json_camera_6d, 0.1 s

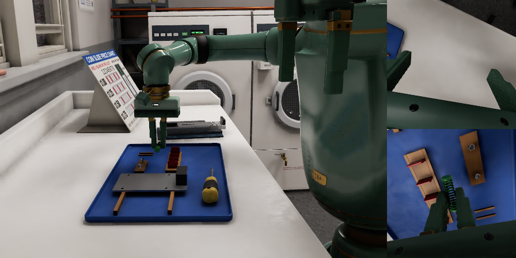R -90 37 1038, 2 97 25, -100 0 8, 13. L 151 -67 531, 1 97 25, 25 24 -94, 110. Base. Camera 355, -2 -97 -25
{"right": {"position": [-0.090, 0.037, 1.038], "rotation": [-0.082, 0.252, -0.964, -0.997, -0.005, 0.083], "gripper": 0.013}, "left": {"position": [0.151, -0.067, 0.531], "rotation": [0.969, -0.075, 0.237, 0.248, 0.238, -0.939], "gripper": 0.110}, "base": [0.000, 0.000, 0.000]}

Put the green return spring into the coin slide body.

{"right": {"position": [-0.091, 0.033, 1.051], "rotation": [-0.151, 0.251, -0.956, -0.988, -0.022, 0.151], "gripper": 0.010}, "left": {"position": [0.151, -0.067, 0.531], "rotation": [0.969, -0.074, 0.237, 0.248, 0.238, -0.939], "gripper": 0.110}, "base": [0.000, 0.000, 0.000]}
